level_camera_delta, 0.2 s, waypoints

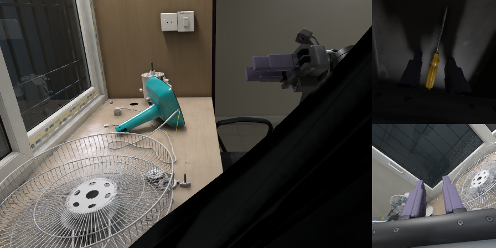R 132 109 508, -99 -4 -14, -14 64 75, 30. L -18 444 55, 0 100 0, -100 0 1, 40. Base. Camera 461, -1 40 92, 100 3 0

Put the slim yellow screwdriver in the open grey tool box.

R500500500 L500501500500500500499 B500500500
